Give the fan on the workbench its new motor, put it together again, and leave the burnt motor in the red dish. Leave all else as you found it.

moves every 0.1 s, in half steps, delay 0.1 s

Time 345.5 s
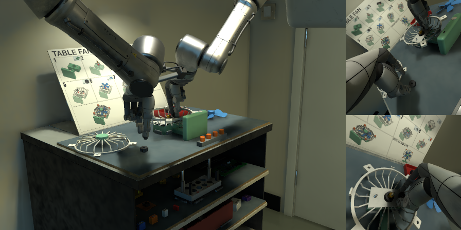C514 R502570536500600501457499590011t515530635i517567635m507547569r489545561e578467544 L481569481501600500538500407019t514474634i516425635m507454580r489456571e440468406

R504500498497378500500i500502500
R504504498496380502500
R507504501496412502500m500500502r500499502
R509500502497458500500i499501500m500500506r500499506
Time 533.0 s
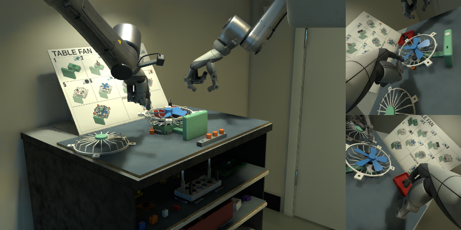C514 R526558561499600500402499522022t515524622i517578623m507547580r489544571e619452556 L478561504500600500499500400000t527414602i531381631m506456569r489460563e441460415

L462482506497432500500
L465490506499442502500
L478496503500466503500
hold
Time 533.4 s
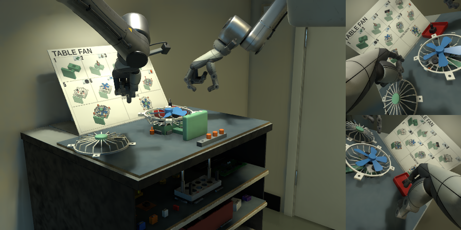C514 R526558561499600500402499522022t515524622i517578623m507547580r489544571e619452556 L470557506501600500545499411000t527414602i531381631m506456569r489460563e442461416

L500498500499498502500
L501498498
hold
hold
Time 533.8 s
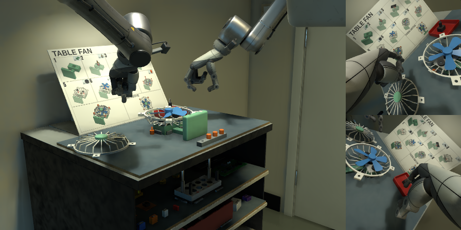C514 R526558561499600500402499522022t515524622i517578623m507547580r489544571e619452556 L469557506500600499550499413000t527414602i531381631m506456569r489460563e442461417

hold
Lt499502502i499500500
Lt496515515i495502501m500500501
Lt489547532i490504503m501500502r500499502
Lt485575530i489505503m501499506r500499505
Lt486576515i491505502m501497509r500498506
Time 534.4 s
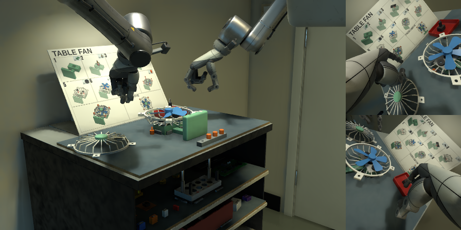C514 R526558561499600500402499522022t515524622i517578623m507547580r489544571e619452556 L469557506500600499549499413007t520443627i523383633m506456571r489459565e442461417

Lt492552500i495504501m500497508r500498506
Lt496526496
hold
hold
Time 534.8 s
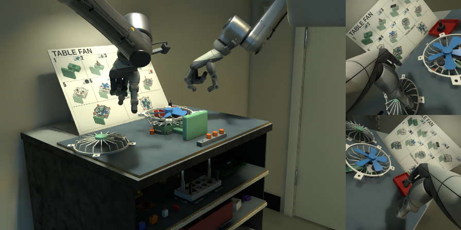C514 R526558561499600500402499522022t515524622i517578623m507547580r489544571e619452556 L469557506500600499549499413072t509509633i517388634m506453580r489457571e442461417

L503506500506496492500t501494501i500503501e499512494
L506514502514492485500t502490501i500507501
L503516502519490479500t502488501i500510501
L503516500520490475500t502490500i500510500
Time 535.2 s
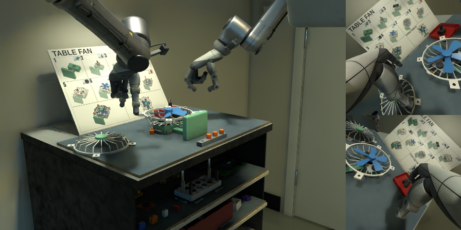C514 R527558561499600500402499522022t515524622i517578623m507547580r489544571e619452556 L470559507507600505553501415062t510502634i517394636m506453580r489457572e442464415

L501518498522488472500t502491498i500509500
L504520501525486471500t502491494i500510497
L504520501526486470500t502490491i499510493e508570448
L504518501526486470500t503490490i500510490e513574447
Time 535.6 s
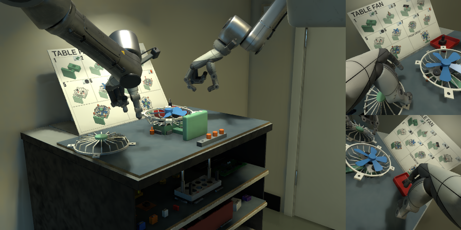C514 R526558561499600500402499522022t515524622i517578623m507547580r489544571e619452556 L472563508526594522560502420042t512489630i517408634m506453580r489457572e441476405

L504518501525486471500t502490493i500509491
L506520499522488474500t502491497i501509495
L506520499520490477500t501493499i501510498
L506520502517490481500
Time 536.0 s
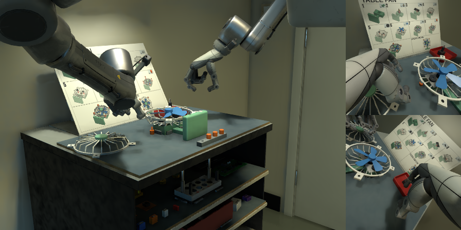C514 R526558561499600500402499522022t515524622i517578623m507547580r489544571e619452556 L473566509542582539568501426024t515477622i517420624m506453580r489457572e445491394

L509520505i500505500
L514520508t500497500i500504500
L514520511
L514520511501500498500t500496500
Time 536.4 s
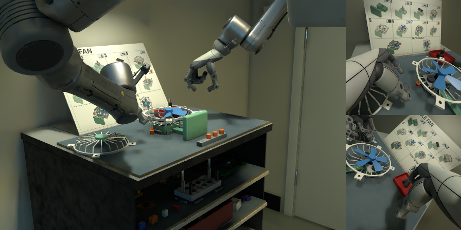C514 R526558561499600500402499522022t515524622i517578623m507547580r489544571e619452556 L475571511545577545570500429017t516473622i517427624m506453580r489457572e450502390

L511520511t500498500i500503499r500500499
L513520510i500501500r500499500
L513520510t500498500i500502500
L515520509t500494498i501506498m500500498r500500498e514516518
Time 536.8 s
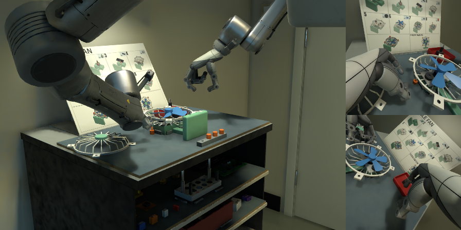C514 R526558561499600500402499522022t515524622i517578623m507547580r489544571e619452556 L478576514546576545570500429013t516470622i518429623m506453580r489456571e453507392

L513518510t500499500i500501500m500500501r500501500
L511516509i500499501m500500501
L506510505r500500501
Li500499500
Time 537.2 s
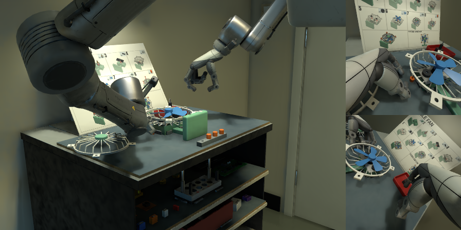C514 R526558561499600500402499522022t515524622i517578623m507547580r489544571e619452556 L480580516546576545570500429011t517469622i518430624m507453580r489457571e456511395

L501498498
hold
L501500498
L508506506
L515512514
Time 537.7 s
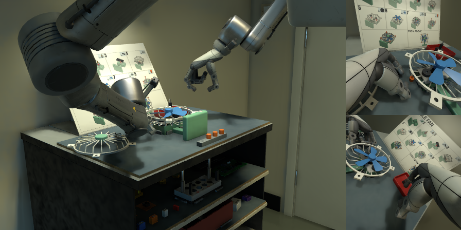C514 R526558561499600500402499522022t515524622i517578623m507547580r489544571e619452556 L480580516546576545570500429011t516469622i518429624m507453580r489457571e456511395

L518512516
L518508516
L516506512
L513502510
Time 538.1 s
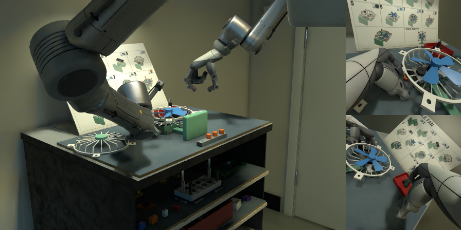C514 R526558561499600500402499522022t515524622i517578623m507547580r489544571e619452556 L484583520546576545570500429011t516469622i518429624m507453580r489457571e459514398

L509500505
hold
L501500498t500501501
hold
Lt500500501i500501500
Lt500496500i500505500
hold
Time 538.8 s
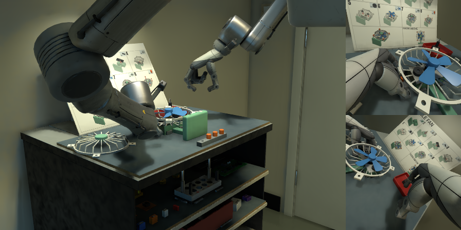C514 R526558561499600500402499522022t515524622i517578623m507547580r489544571e619452556 L485583521546576545570500429011t517469622i518429623m507453580r489457571e460515400

Lt501496500i501505500
L500500500t501496500i501505500
Lt501496500i501505500
Lt501496500i500505500
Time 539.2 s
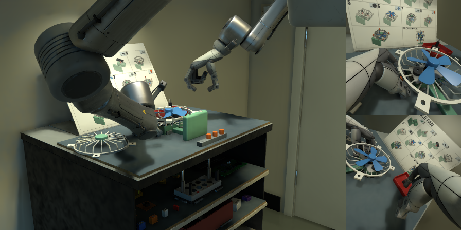C514 R526558561499600500402499522022t515524622i517578623m507547580r489544571e619452556 L485583521546576545570500429005t517465622i519435624m507453580r489457571e460515400

Lt500500501i500501499
Lt500497499i500503498m500500499r500500499
Lt500496498i500504497m500500496r500500497
Lt500495498i500505498
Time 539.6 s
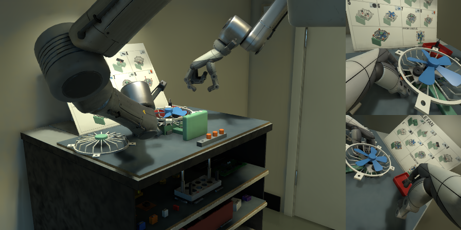C514 R526558561499600500402499522022t515524622i517578623m507547580r489544571e619452556 L485583521546576545570500429003t517464622i519437624m507453580r489457571e460515400

Lt500496499m500500496r500500497
Lt500497500i500503500m500500497r500500497
Lt500498500i500502500m500500497r500500497
Lt500498500m500499498r500499498
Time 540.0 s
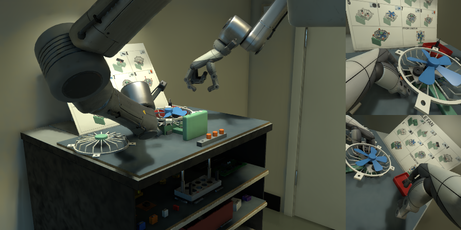C514 R526558561499600500402499522022t515524622i517578623m507547580r489544571e619452556 L485583521546576545570500429002t517463622i519438624m507453575r489457567e461515400

hold
Lt500497499i501503498
Lt500496499i501504498m500500499r500499499
Lt500495499r500499498
Lt500495499m500500498
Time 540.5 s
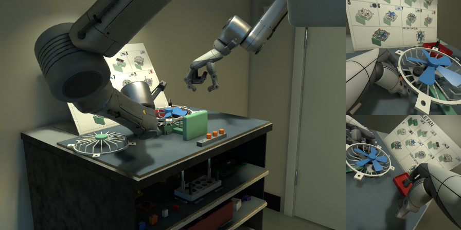C514 R526558561499600500402499522022t515524622i517578623m507547580r489544571e619452556 L485583521546576545570500429002t517464622i519438623m507452573r489455565e461515400

Lt500495499r500499498
Lt500495499m500499498
Lt500496499
L500498497
L495494494
L491488488t500496499
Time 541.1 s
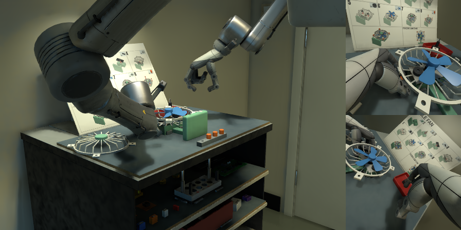C514 R526558561499600500402499522022t515524622i517578623m507547580r489544571e619452556 L485583521546577545570500429002t517463622i519438624m507451570r489454562e460515400

L485484481t500497499i500503499m500501501r500501501
L480482477t500497499m500501502r500501502e481480485
L477476474t500497499m500501503e477472484
L477466474t500497499r500500502
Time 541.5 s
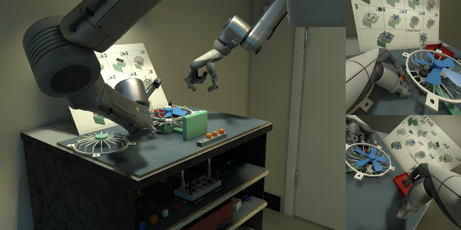C514 R526558561499600500402499522022t515524622i517578623m507547580r489544571e619452556 L481580517546576545570500429002t517463622i519438624m507453571r489455564e457512397

L476458472499500502500
L480454467498502506500
L489462461492506517500
L499474459486510527500
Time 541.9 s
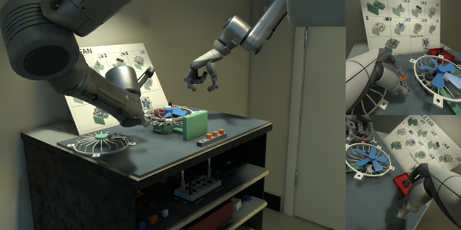C514 R526558561499600500402499522022t515524622i517578623m507547580r489544571e619452556 L476572511543579544570502428002t517463622i519438624m507453573r489455565e451504391

L507486455482514534500t500497499e467434517
L511492453479516540500t500496499i501504498r500500499e472438526
L513496454477518546500t500496499i501505498m500499499e479444534
L515496454475520549500t500495499m500499498r500500498e487450543
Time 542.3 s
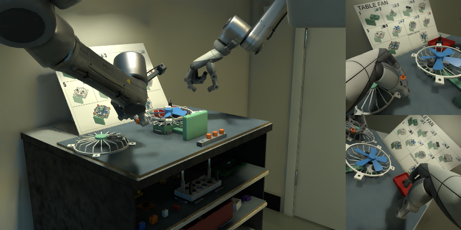C514 R526558561499600500402499522022t515524622i517578623m507547580r489544571e619452556 L477570501524592530561510421002t517463622i519438624m507453573r489455565e445492392

L515498454472520552500t500495499e492458549
L517500455471520554500t500495499m500500498r500499498e498470554
L518500453470522555500t500495499e505482559
L518500453470522555500t500496498e510488563
